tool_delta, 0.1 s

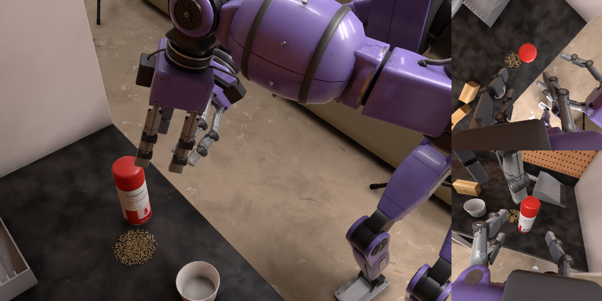R -107 582 603, -58 51 -63, -73 1 68, 90. L -104 508 523, -31 95 -1, -5 -1 100, 71. Camera 1577, 0 71 70, 100 0 0

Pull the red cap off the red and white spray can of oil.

R488501518500511498500 L515512514499504505500
